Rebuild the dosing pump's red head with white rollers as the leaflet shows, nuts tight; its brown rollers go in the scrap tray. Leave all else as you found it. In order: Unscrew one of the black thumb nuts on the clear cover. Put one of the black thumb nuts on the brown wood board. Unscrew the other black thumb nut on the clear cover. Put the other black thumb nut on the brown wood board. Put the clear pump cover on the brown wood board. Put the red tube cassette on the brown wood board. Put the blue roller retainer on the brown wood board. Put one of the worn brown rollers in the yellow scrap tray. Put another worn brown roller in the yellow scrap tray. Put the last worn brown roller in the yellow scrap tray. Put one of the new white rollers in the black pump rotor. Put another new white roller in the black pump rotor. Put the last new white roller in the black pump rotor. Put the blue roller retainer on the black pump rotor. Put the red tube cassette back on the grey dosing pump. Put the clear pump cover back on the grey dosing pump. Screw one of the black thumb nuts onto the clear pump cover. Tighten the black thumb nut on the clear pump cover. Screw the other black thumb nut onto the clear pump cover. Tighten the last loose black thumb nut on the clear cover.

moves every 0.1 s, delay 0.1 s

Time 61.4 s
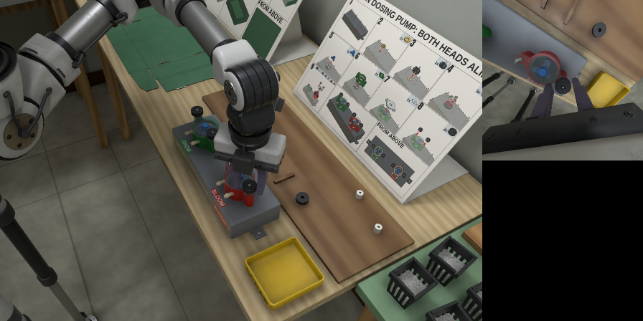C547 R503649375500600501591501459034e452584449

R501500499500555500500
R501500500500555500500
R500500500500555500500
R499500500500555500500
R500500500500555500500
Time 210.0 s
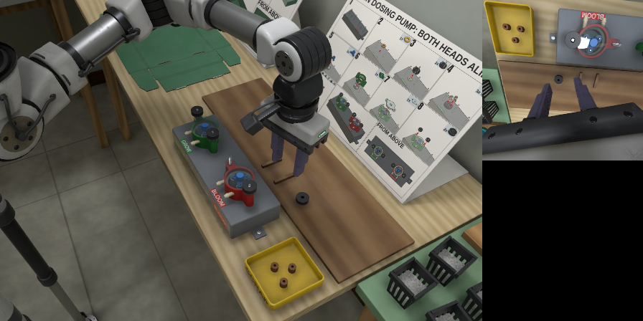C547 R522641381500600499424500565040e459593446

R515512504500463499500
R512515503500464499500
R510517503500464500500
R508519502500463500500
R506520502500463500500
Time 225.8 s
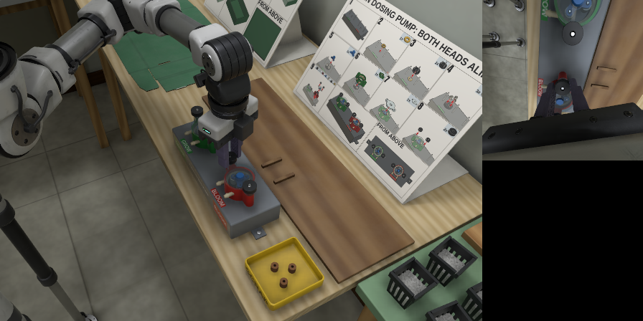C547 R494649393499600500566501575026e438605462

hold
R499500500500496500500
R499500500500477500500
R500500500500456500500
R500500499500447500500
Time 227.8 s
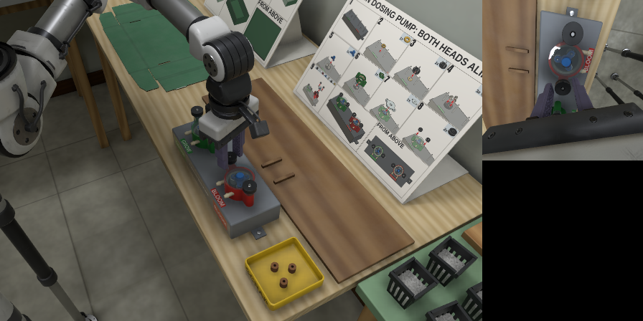C547 R495649393501600500443501418034e433583459

R500500501500446500500e500503501
R500500500500445500500e499498500
R500500500501445500500e501500500
R499500500501445500500
R499501500500445500500e499499500
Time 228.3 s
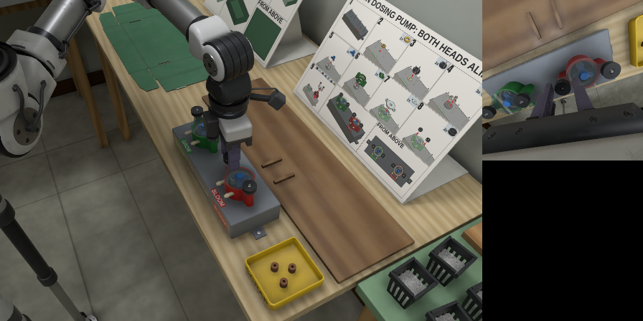C547 R494649393500600501541501409034e433582459

R499500501500445500500e499505502
R500500500500445500500e500502501
R500500500500445500500e501504501
R500500500500446500500
R500500500500449500485e499489496
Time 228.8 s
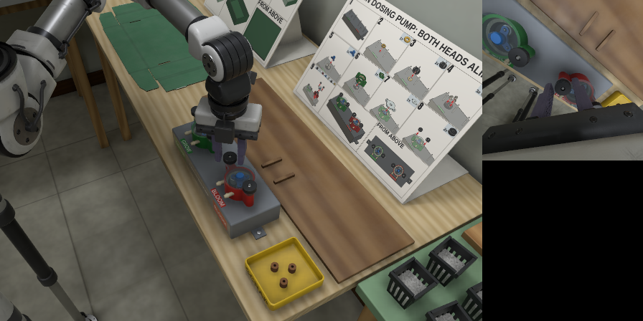C547 R493649393499600501599501490034e433583459

R500499500500467500500
R501500499500487500500
hold
hold
R500500500
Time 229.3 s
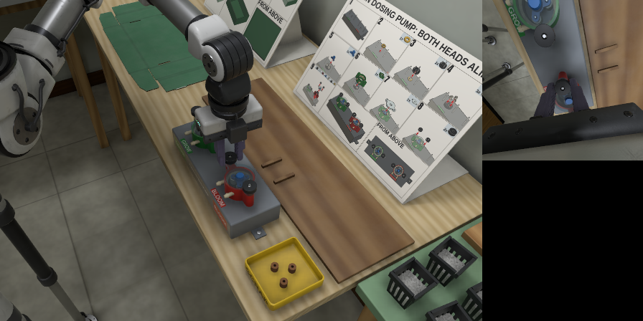C547 R494649393499600500592501539026e433579458

hold
R500500500500500500490
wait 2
R500500500500523500500
R500500500500546500500
R500500500500554500500
R500500500500555500500e504521505
R500500500500555500500
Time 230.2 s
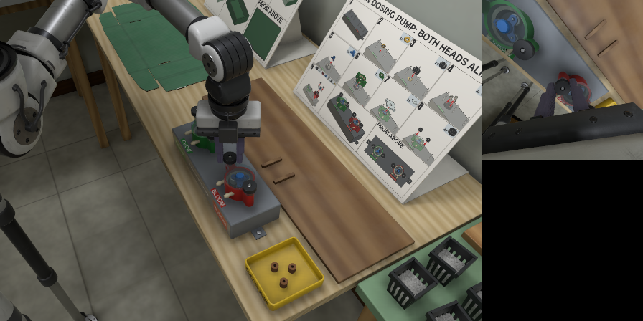C547 R494649393499600501599501486026e433584460

R501500500500555500500
R500500501500555500500
R500500501500555500500
R500500500500555500500
R500500500500555500500e504518502
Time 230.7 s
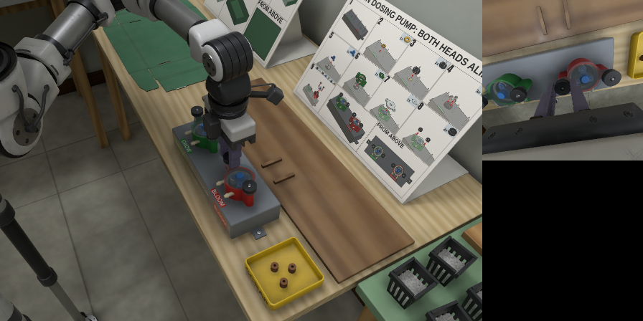C547 R494649393500600501538501407026e435593461

R500500500500555500500
R500500500500555500500
R500500500500555500500
R500500500500555500500
R500500500500555500500
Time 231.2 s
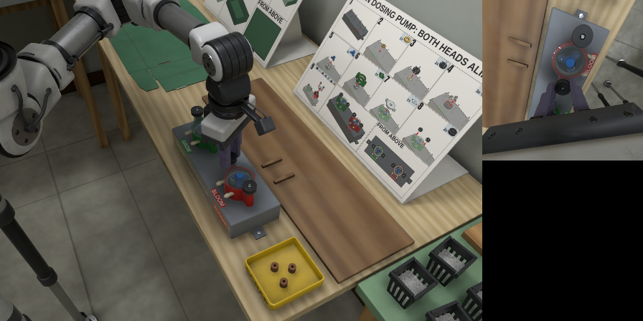C547 R494649393501600500439501421026e437601462

R500500500500555500500
R500500500500555500500e499496500
R500500500500555500500
R500500500500555500500
R500500500500555500500
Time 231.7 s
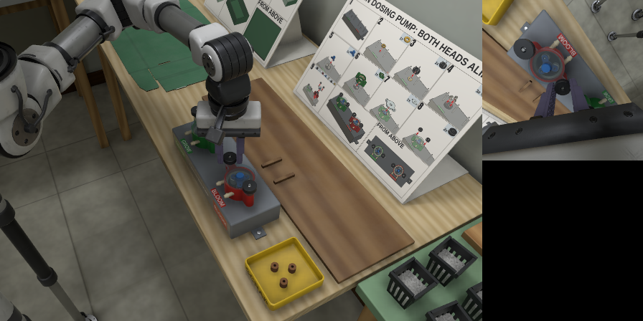C547 R494649393501600499401501512026e437603462

R499501500500555500500e498493500
R500500500500555500500
R500500500500555500500
R500500500500556500500e502508500
R500500500500555500500e498491500
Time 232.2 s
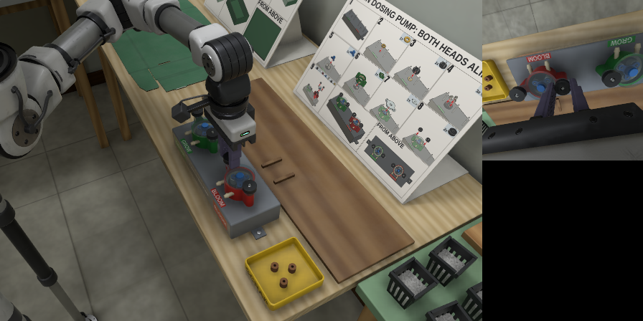C547 R494649392500600499460501592026e437604462

R500500500500555500500
R500500500500555500500e500501500
R500500500500551500515
R500500500500532500508
R500500500500512500500
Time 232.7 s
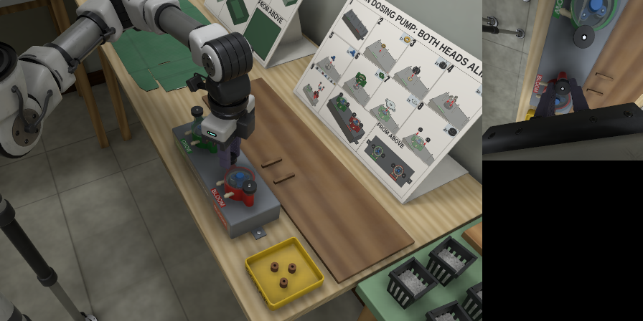C547 R494649393499600500557501582026e437604462

hold
hold
hold
R500500500500496500500
R500500499500477500500
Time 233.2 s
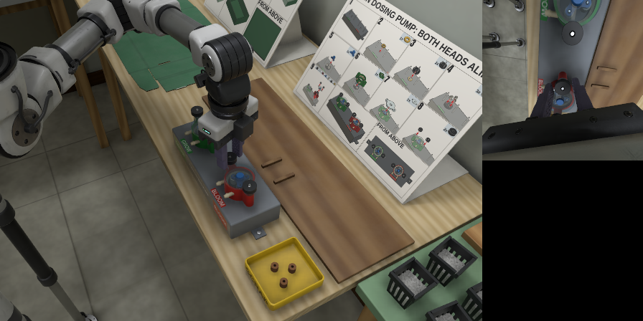C547 R494649393499600500566501575034e437605462

R501500499500456500500
R500500500500447500500
R500500501500445500500
R500500500500445500500
R500500500500445500500
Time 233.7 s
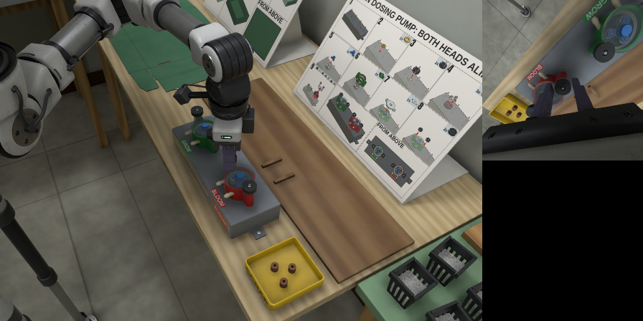C547 R494649392499600499496501600034e437600462

R500500500500445500500
R500499500500445500500
R500499500500445500500
R500500500500445500500
R500500501500446499500
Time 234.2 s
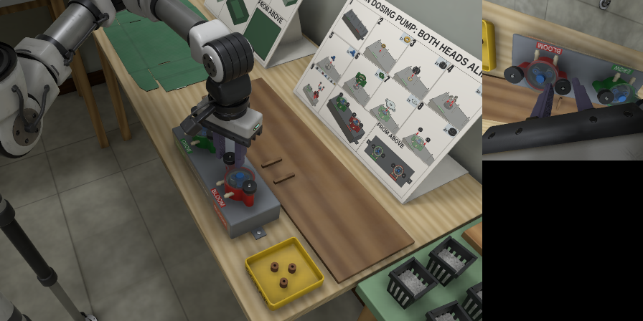C547 R494649392500600499412500547034e435592461

R500500500500446499500
R500500500499445500500
R500500500499445500500e497487497
R500500500500445500500
R500500499500445500500e501499499
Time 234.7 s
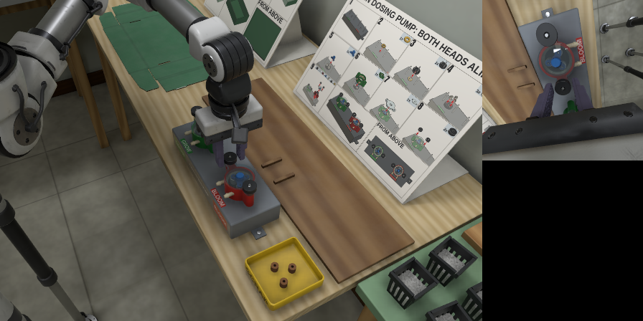C547 R495649393501600500415501448034e433583459

R500500500500445500500e501503500
R500500500500446500500e499497499
R500500500500446500500e500501500
R500500500500445500500e500499500
R501500501500445500500e501504501
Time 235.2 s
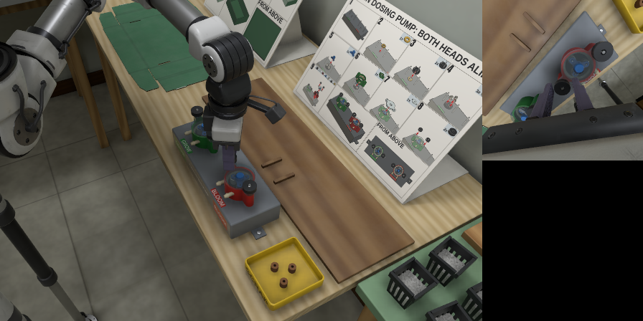C547 R494649393500600501501501400034e433582459

R500500501500445500500e501503500
R500500500500445500500e499497499
R499500500500445500500e500500500
R499500500500445500500e499499500
R500500500500446500500
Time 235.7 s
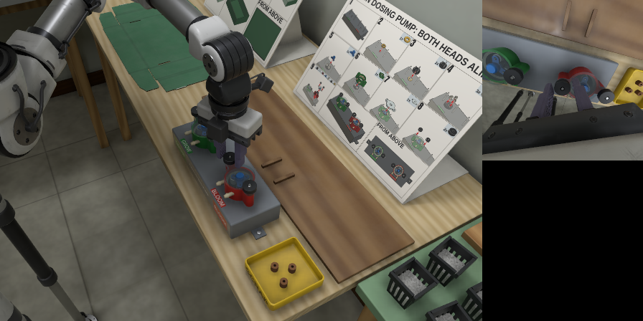C547 R494649393500600501587501450034e433582459

R500500500500446500500e500493497
R501500499500449500485e501501500
R500500499500467500500
R500499500500487500500
R500499500500497500500
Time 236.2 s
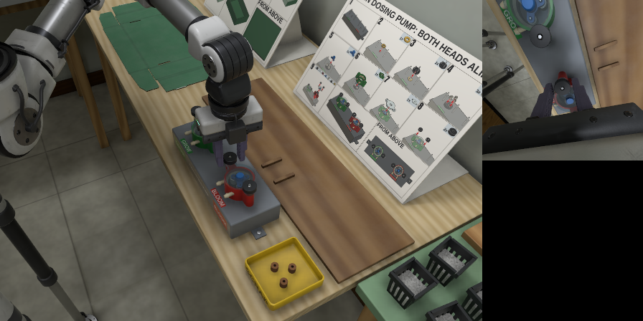C547 R494649393499600500593501537027e433580458

hold
hold
hold
R500499500500500500490
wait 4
R500498500
hold
hold
R500498500500523500500
R500498500500546500500e504518505
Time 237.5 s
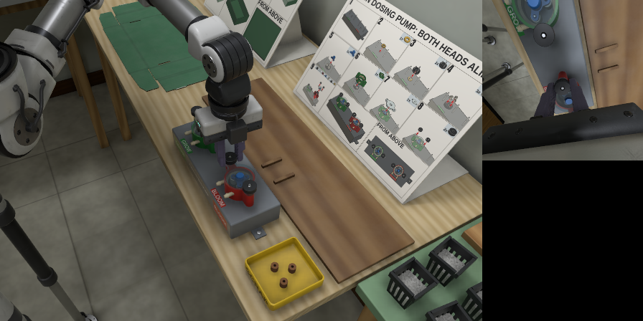C547 R494649393499600500594501535025e432580458

R500498501500554500500
R500498501500555500500
R500498501500555500500
R500498501500555500500
R500499501500555500500e503517503
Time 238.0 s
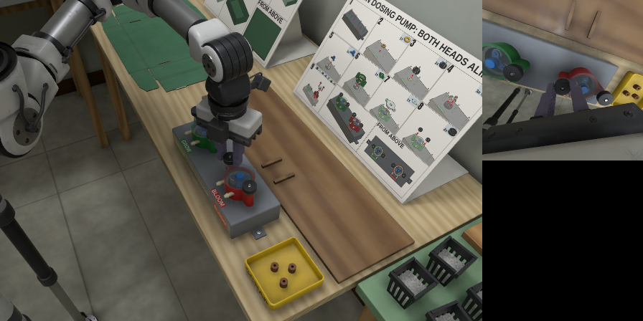C547 R494649393500600501579501439025e434589461

R500499501500555500500
R500499501500555500500
R500499501500555500500
R500499501500555500500
R500499501500555500500e503515501
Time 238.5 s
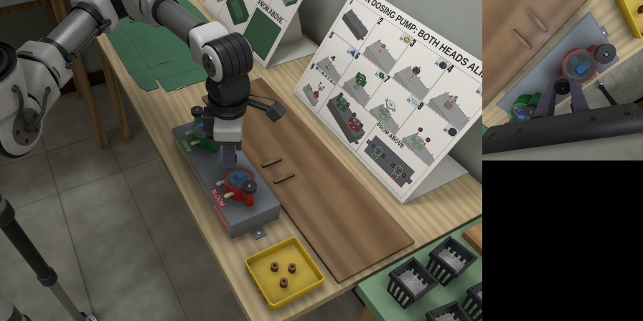C547 R494649393500600501487501401025e436597462

R500499500500555500500
R500499500500555500500
R500499500500555500500
R500499500500555500500e500500500
R500499500500555500500e499495500
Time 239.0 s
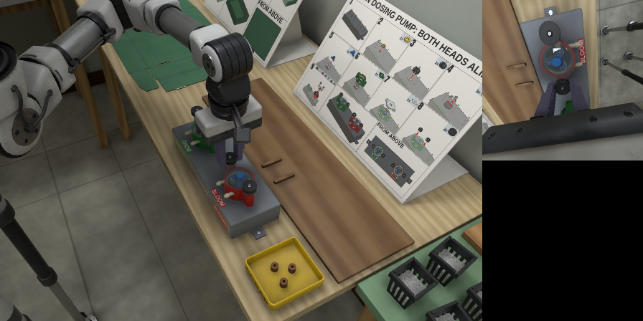C547 R494649393501600500408501461025e437604462

R500498500500555500500
R500498500500555500500
R500498499500555500500e500497500
R500498499500555500500e498489500
R500498499500555500500
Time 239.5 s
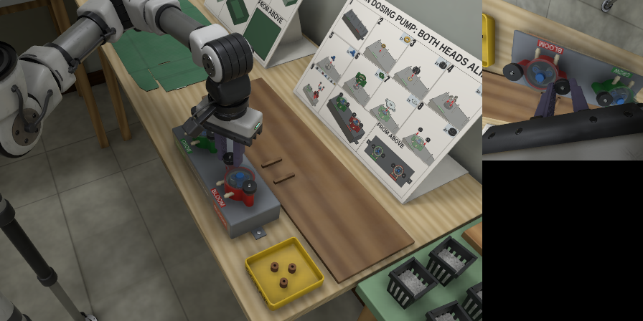C547 R494649393500600499420501560025e437604462

R500498499500555500500
R500498499500555500500e502506500
R500498500500555500500e498491500
R500498500500556500500
R500498500500555500500
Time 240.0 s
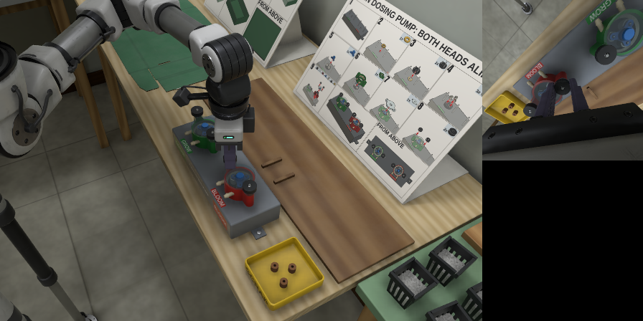C547 R494649392500600499511501599025e437603462

R499498499500551500514
R499498499500532500509
R499498499500512500500
hold
hold
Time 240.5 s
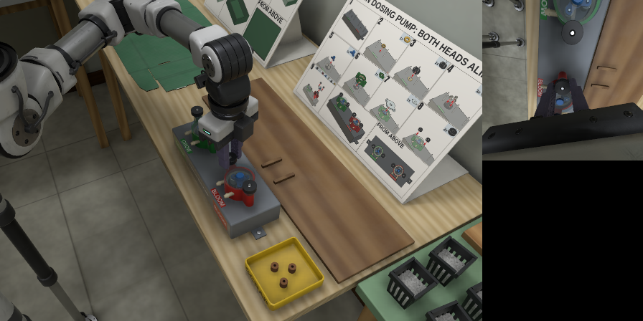C547 R494649392499600500566501575032e438606462

hold
R500501501500496501500
R500500501500478501500
R500499500500459500500
R500499500500450500500
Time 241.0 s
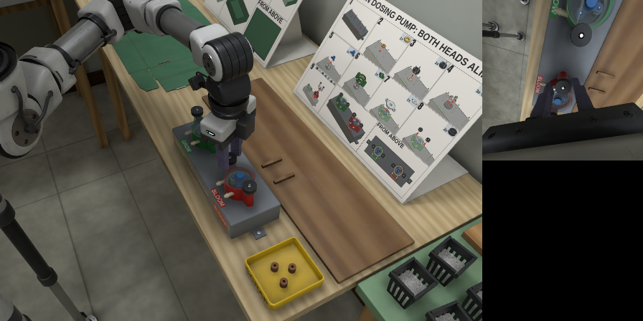C547 R494649392499600500547501588034e438605462

R500500500500449500500
R501501500500449500500
R501500500500449500500
R500500501500449500500
R500500501500449500500
